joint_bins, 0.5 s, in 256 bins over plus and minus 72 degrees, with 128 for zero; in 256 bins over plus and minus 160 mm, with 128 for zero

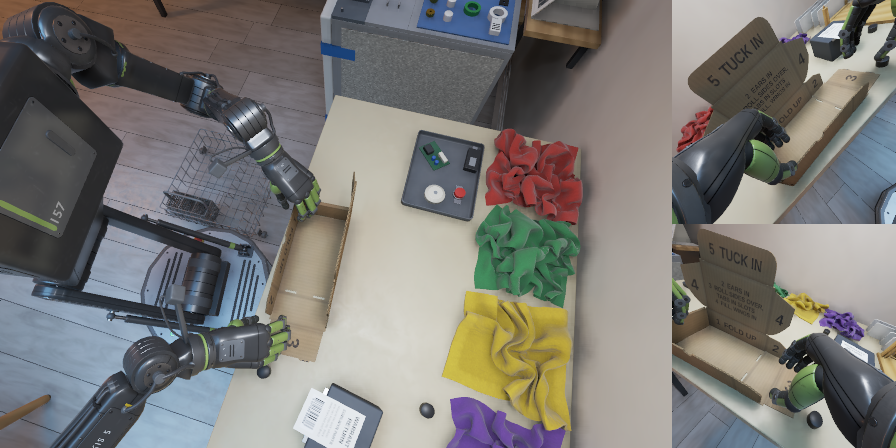R joints 33 64 -60 133 21 -50 83, 411 -154 904, 13 41 -90, 99 0 14, 40, tips 15 19 124, 21 74 125, 4 75 126, -12 75 122, -27 77 109. L joints 20 27 -28 124 35 -83 18, 423 90 903, -1 -14 -99, -87 48 -6, 30, tips 15 -25 125, 21 -70 125, 4 -70 125, -12 -70 121, -27 -72 109. Torso joints 443. Base. Camera 565 -213 1615, -6 37 -93, 99 12 -1

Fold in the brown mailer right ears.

131 131 128 115 139 145 121 108 128 128 128 128 128 128 128 128 128 128 128 128 128 128 128 121 121 124 132 109 124 145 80 128 128 128 128 128 128 128 128 128 128 128 128 128 128 128 129 128 128 128
